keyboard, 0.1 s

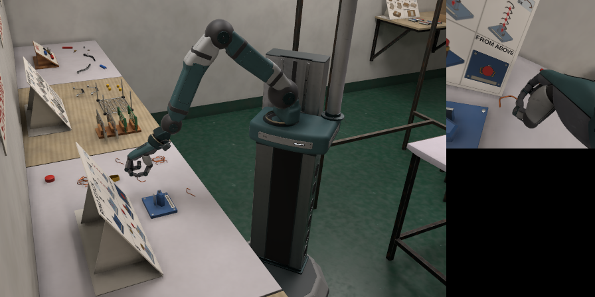R -298 848 1348, -6 98 -21, -100 -7 -3, 0, tips 18 40 106, 19 53 107, 7 45 63. Base. Camera 916, 1 47 88, 100 -2 0

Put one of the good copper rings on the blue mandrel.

> d16 r6 s15 k1 q1 j1 thumb 0 1 -1 index 0 -1 -1
